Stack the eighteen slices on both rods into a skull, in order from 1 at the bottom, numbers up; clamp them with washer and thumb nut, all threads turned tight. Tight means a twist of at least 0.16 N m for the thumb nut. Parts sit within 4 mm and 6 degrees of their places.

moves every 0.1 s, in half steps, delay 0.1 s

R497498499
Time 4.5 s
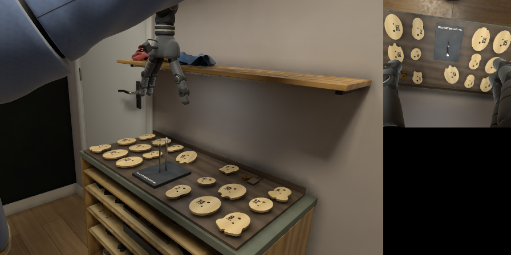C516 R479534469500600501425499566152t500408677i515590678m485590678e532442374

B498502501
B493507503
B486514505
B478520508
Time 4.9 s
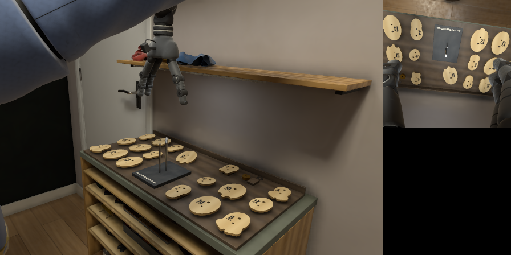C516 R477535469499600501425499566152t500408677i515590678m485590678e530442374

B471527511
B466533514
B461537516
B456541517
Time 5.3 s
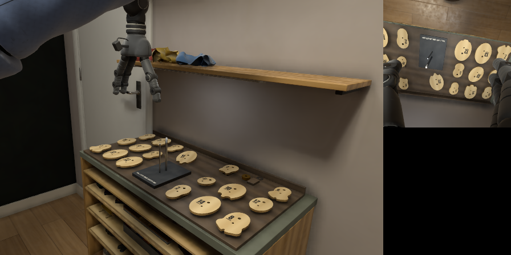C516 R457534471500600501423499563152t500408677i515590678m485590678e513441378

B453545518
B450547519
B449547520
B449547520
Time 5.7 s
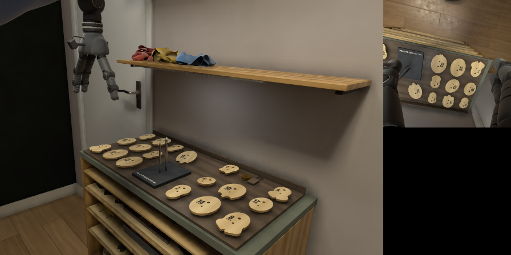C516 R418534473500600501419499558152t500408677i515590678m485590678e484442383

B451546519
B454544518
B457541517
B461536515
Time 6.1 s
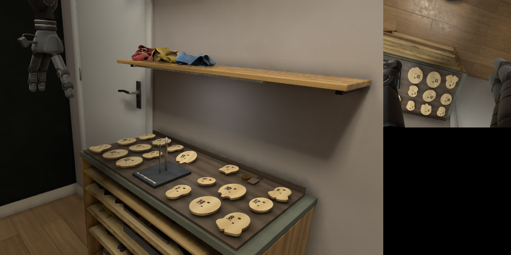C516 R388534473500600501416499554152t500408677i515590678m485590678e454442387

B467531513
B473525511
B480519508
B488512505
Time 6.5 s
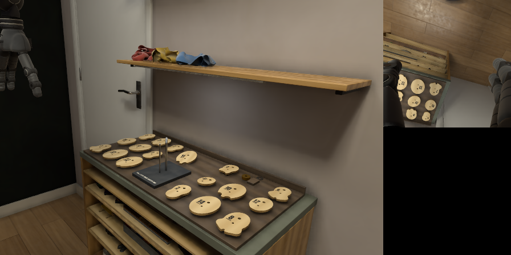C516 R361534472500600501414500551152t500408677i515590678m485590678e433442388

B495505502
R498498501
hold
hold
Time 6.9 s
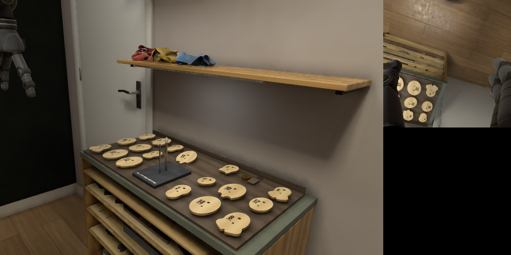C516 R358535472500600501414499550152t500408677i515590678m485590678e428442389

hold
hold
hold
hold
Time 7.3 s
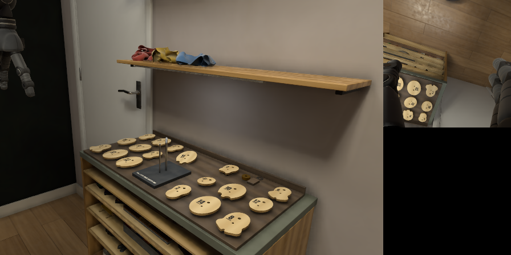C516 R357534472500600501413499550152t500408677i515590678m485590678e428442389

R497498499
R496494500
R496486500e503492501
R497478499e503484501
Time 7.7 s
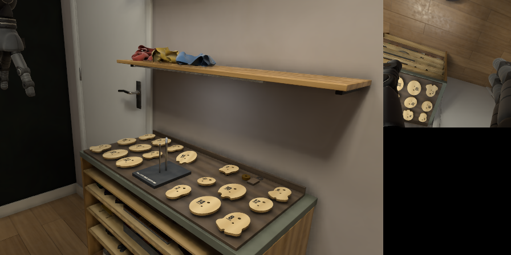C516 R357534472500600501414499550152t500408677i515590678m485590678e428442389

R496472497e504478500
R496466497e504472500
R497458499e503464501
R497452499e502460499
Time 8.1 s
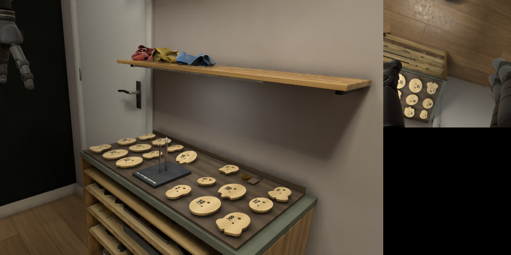C516 R357529472500600501414499550152t500408677i515590678m485590678e428436389

R496446500e499458498
R496448500e499460498
R497456499e502464499
R497458499e503464501
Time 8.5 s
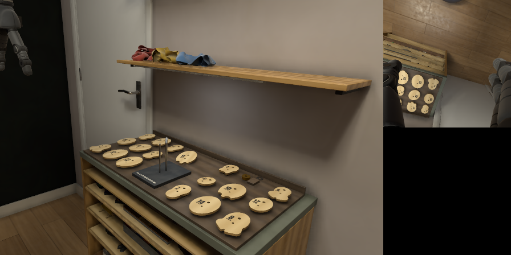C516 R357517472500600501414499550152t500408677i515590678m485590678e427426389

R497456499e503462501
R496456500e503462501
R496456500e503462501
R497458499e503462501
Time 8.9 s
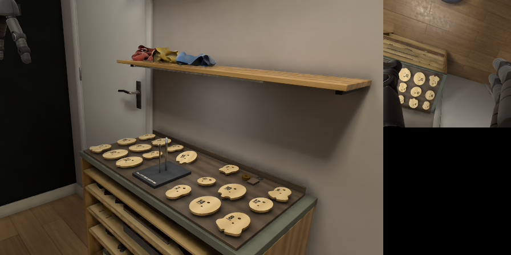C516 R357509472500600501414499550152t500408677i515590678m485590678e427418389

R497456499e504462500
R497452499e504462500
R497454499e503460501
R495454498e503460501
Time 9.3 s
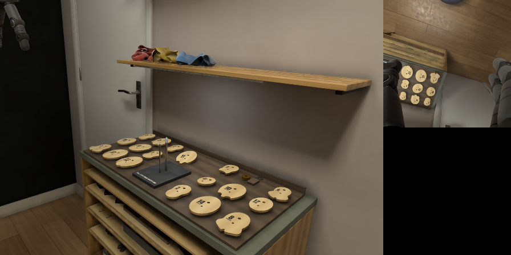C516 R358499472500600501414499550152t500408677i515590678m485590678e427408389

R495452498e502460499
R496454500e502462499
R497458499e503464501
R497458499e503464501
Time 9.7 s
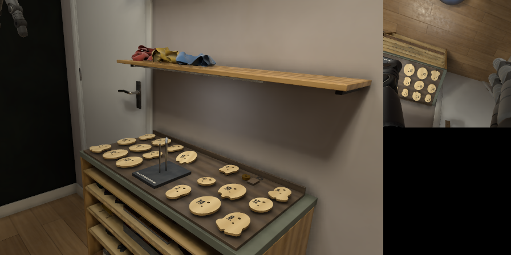C516 R357490472500600501414499550152t500408677i515590678m485590678e427399389

R497458499e503464501
R496456500e503462501
R495454498e503460501
R495452498e502460499
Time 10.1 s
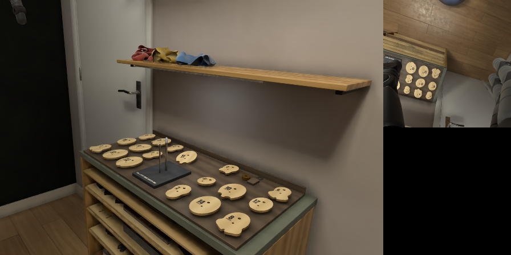C516 R358481472500600501414499550152t500408677i515590678m485590678e427390389

R497456499e502464499
R497460499e504466500
R497460499e504464500
R496458500e503462501
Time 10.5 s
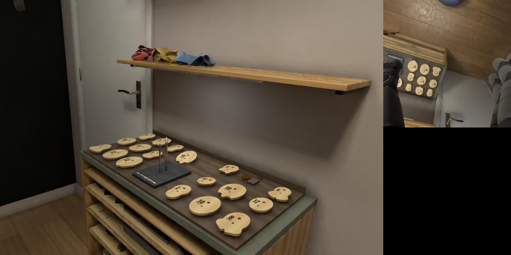C516 R358472472500600501414499550152t500408677i515590678m485590678e427381389

R496456500e503462501
R495454498e503462501
R496454497e504462498
R496456497e504464500
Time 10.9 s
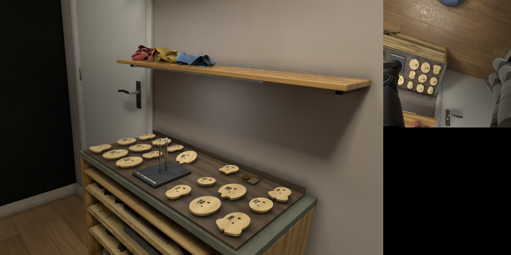C516 R357464472500600501414499550152t500408677i515590678m485590678e427372389

R497454499e503462501
R496456500e503462501
R496460500e503464501
R496468500e505468502
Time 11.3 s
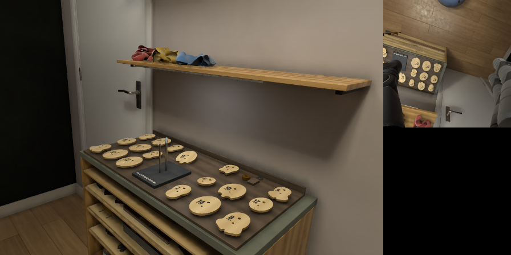C516 R358454472500600501414499550152t500408677i515590678m485590678e427363389

R495474498e505476502
R495482498e504486500
R497490499
hold
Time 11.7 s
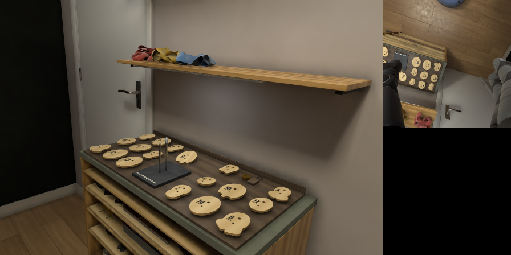C516 R357450472500600501414499550152t500408677i515590678m485590678e428357389

hold
R495496498
hold
Rt500501500i500499500m500499500
R505506497502500499500t500510500i500490500m500490500e504494489
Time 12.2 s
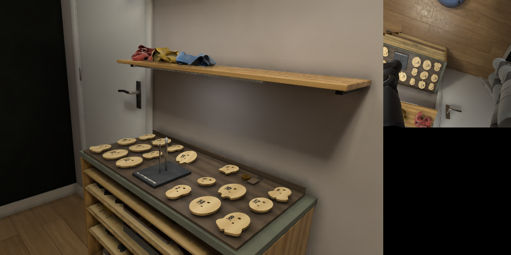C516 R358449472500600501414499550152t500408677i515590678m485590678e428357389

R519518498503502496500t500512500i500488500m500488500e503482479
R535534494505502496500t500511500i500489500m500489500e503472465
R550548494506502495500t500508499i500490499m500490499e524502466
R563558492509504496500t500507500i500489500m500489500e543536470
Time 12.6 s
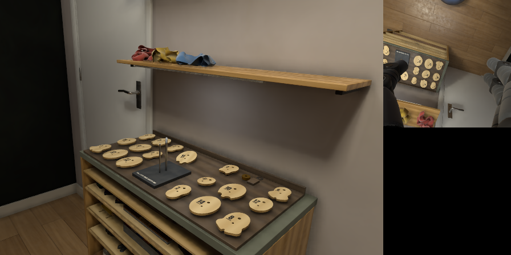C516 R361453472501600502414500551139t500418677i515580679m485580679e427353385

R572568492509504496500t500506500i500489500m500489500e551550471
R574570493508504494500t500506500i500489500m500489500
R573570494508504494500t500507500i500489500m500489500
R570568493510504493500t500507500i500489500m500489500
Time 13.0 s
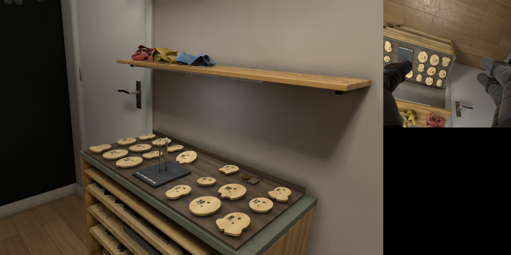C516 R378468470505600508415500553116t500428677i515566678m485566678e437361379

R569570491511504490500t500508500i500489500m500489500e540546468
R571570491511504490500t500508500i500488500m500488500e537544467
R572570492511506490500t500509500i500488500m500488500
R573568494511506490500t500509500i500489500m500489500
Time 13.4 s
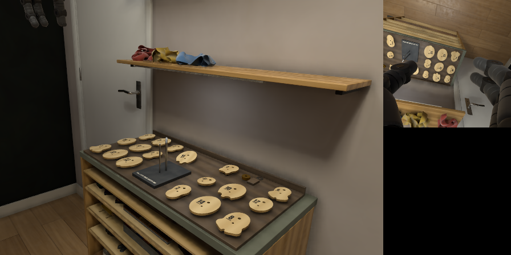C516 R394484469511598514417501556093t500437677i515553678m485553678e445370373

R573570494511504490500t500509500i500495500m500495500
R573570494512504492500t500509500i500496500m500496500e536554463
R574570492512504492500t500510500e531552463
R572568492511506490500t500501500i500497500m500497500e531554463
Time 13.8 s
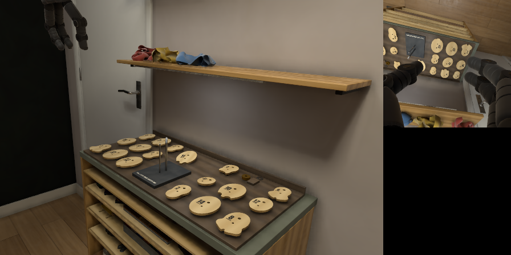C516 R411500468517596520419502559074t500447677i515543678m485543678e452381366

R572570492513506490500t500509499i500491499m500491499e529558464
R573570494513506490500t500505500i500499500m500499500e528556462
R573570494512504492500t500510499i500495499m500495499e528558460
R573570494512504492500t500501500i500504500m500504500e526560461
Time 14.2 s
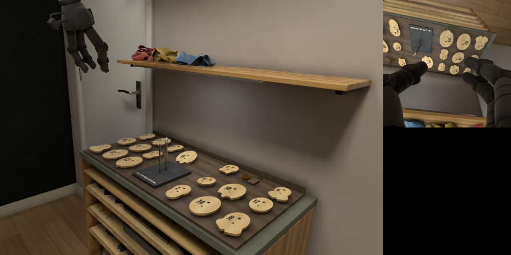C516 R428516467524593527422502563059t500456677i515538678m485538678e458392360

R575570495513504490500e522558463
R573570494513504490500e520560464
R573570494512504492500e519558465
R573568496512504492500e516554468
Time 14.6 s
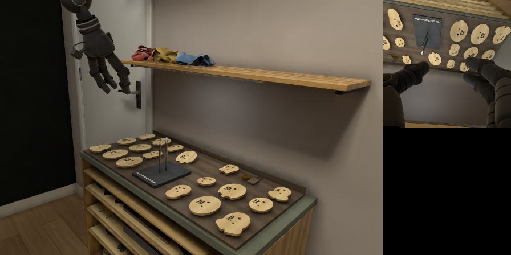C516 R442530466529590532424502565060t500458677i515540678m485540678e462403353

R573568496512504492500
R566562495510504493500e514566460
R557554495510504493500e514574460
R547544497510504493500
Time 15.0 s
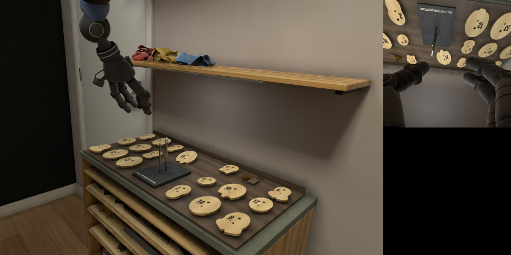C516 R460547465536586537427501568062t500457677i515541678m485541678e465414347

R539536497510502493500e509550472
R526524499508502494500e507542477
R515514499507502497500
R505504502505502497500
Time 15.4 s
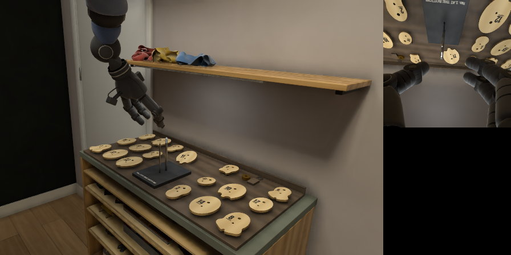C516 R469555464540583540428501570062t500457677i515541678m485541678e467425341

R500500500
hold
hold
hold
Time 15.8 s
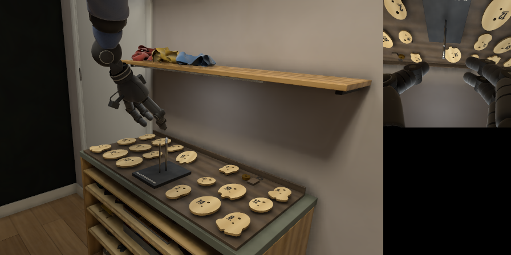C516 R471557464542581541429500571062t500457677i515541678m485541678e467426340

hold
R496496500
R493494499
R491492500
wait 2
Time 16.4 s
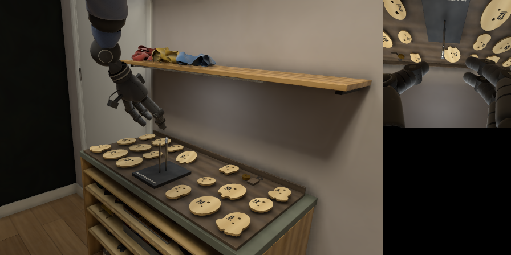C516 R470556464541581542429500571062t500457677i515541678m485541678e467426340

hold
hold
Re500526487
R496498500e505548473
R497498499e503548474
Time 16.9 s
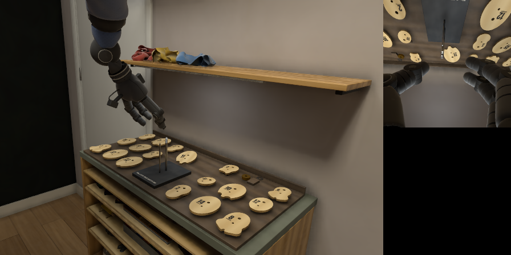C516 R470556464542581541429500571062t500457677i515541678m485541678e467428339

Re501548475
Re501544475
R496498500e499546479
Re499544479
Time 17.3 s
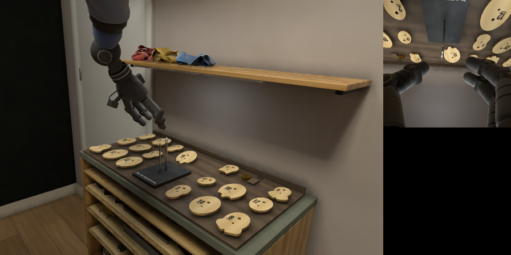C516 R471556464541581541429500571062t500457677i515541678m485541678e467437334

R494496501e497546479
R496496502502498499500e496542478
Re494546478
R496498500e494542483
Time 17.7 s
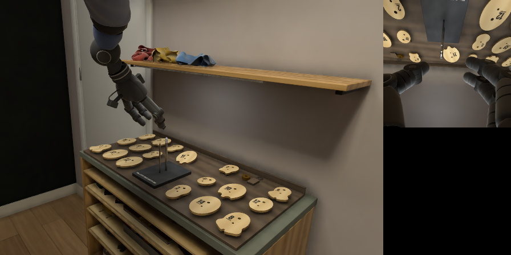C516 R470556465541581542429500570062t500457677i515541678m485541678e467446330

Re492544484
Re492542484
R497496499e491546482
Re490544485
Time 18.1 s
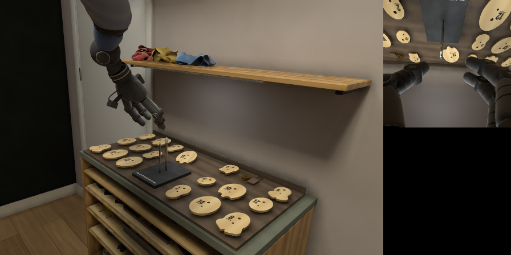C516 R470556464541581542429500570062t500457677i515541678m485541678e465455326

R496496500e490542487
Re490542487
Re488544488
Re488544488
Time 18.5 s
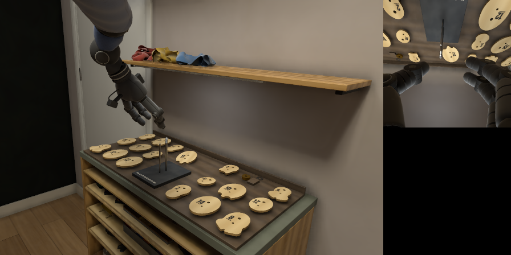C516 R470556464541581542429500570062t500457677i515541678m485541678e463464323

R496496502e486544489
Re484546490
Re485544492
Re483546493
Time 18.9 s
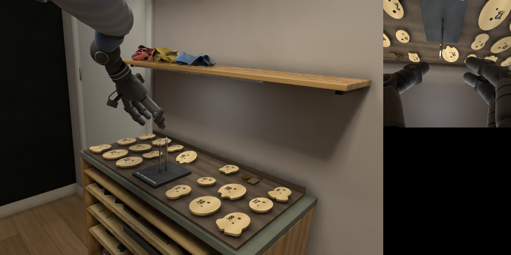C516 R470556464541581542429500570062t500457677i515541678m485541678e460473321

Re482546491
R496496502e480546492
Re480548494
Re478548495
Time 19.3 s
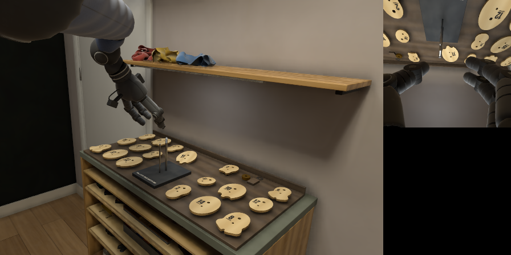C516 R470556465541581542429500570062t500457677i515541678m485541678e457482320

R496496500e477550493
Re474550497
R496496500e472550498
R496496502e472550498
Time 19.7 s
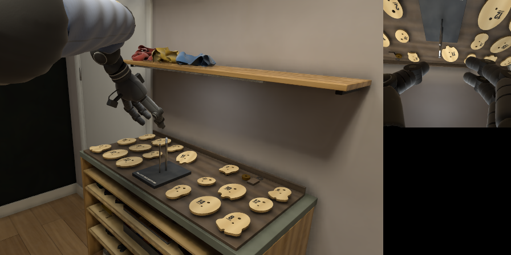C516 R470556464541581542429500570062t500457677i515541678m485541678e452493319

R496496502e471552499
Re468552502
Re466552503
R496496502e464554504
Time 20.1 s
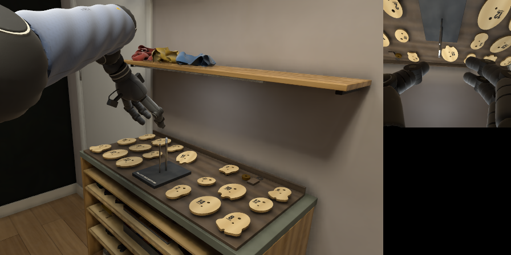C516 R470556464541581542429500570062t500457677i515541678m485541678e445503320

R496496502501500497500e462554505
Re460552508
Re459552511
R496494500e456550514
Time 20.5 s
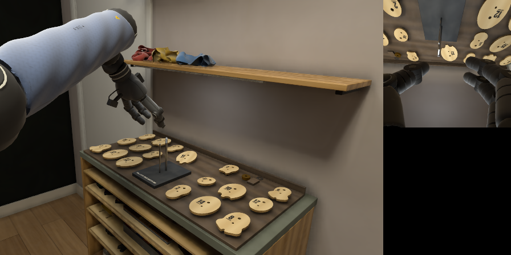C516 R470556465541581542429500570062t500457677i515541678m485541678e437515321

Re454550515
Re453548518
R498496501e465536515
R498496501
